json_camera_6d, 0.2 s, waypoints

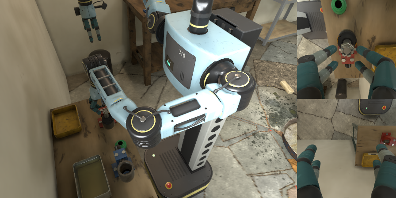R -271 -321 919, 0 69 72, 41 66 -63, 112, tips 19 -66 131, 19 66 131, -19 66 131, -19 -66 131. L -189 36 821, 0 69 72, -94 25 -24, 37, tips 18 27 131, 19 -27 131, -19 -26 131, -19 26 131. Base. Camera 778, 0 -69 -72
{"right": {"position": [-0.271, -0.321, 0.919], "rotation": [0.914, -0.295, 0.280, 0.407, 0.660, -0.632], "gripper": 0.112, "thumb": [0.019, -0.066, 0.131], "index": [0.019, 0.066, 0.131], "middle": [-0.019, 0.066, 0.131], "ring": [-0.019, -0.066, 0.131]}, "left": {"position": [-0.189, 0.036, 0.821], "rotation": [0.340, 0.676, -0.653, -0.940, 0.246, -0.236], "gripper": 0.037, "thumb": [0.018, 0.027, 0.131], "index": [0.019, -0.027, 0.131], "middle": [-0.019, -0.026, 0.131], "ring": [-0.019, 0.026, 0.131]}, "base": [0.000, 0.000, 0.000]}

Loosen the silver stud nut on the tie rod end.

{"right": {"position": [-0.272, -0.320, 0.920], "rotation": [0.914, -0.294, 0.281, 0.407, 0.661, -0.631], "gripper": 0.112, "thumb": [0.019, -0.066, 0.131], "index": [0.019, 0.066, 0.131], "middle": [-0.019, 0.066, 0.131], "ring": [-0.019, -0.066, 0.131]}, "left": {"position": [-0.171, 0.038, 0.820], "rotation": [-0.570, 0.593, -0.568, -0.821, -0.411, 0.395], "gripper": 0.037, "thumb": [0.018, 0.027, 0.131], "index": [0.019, -0.026, 0.131], "middle": [-0.019, -0.026, 0.131], "ring": [-0.019, 0.026, 0.131]}, "base": [0.000, 0.000, 0.000]}
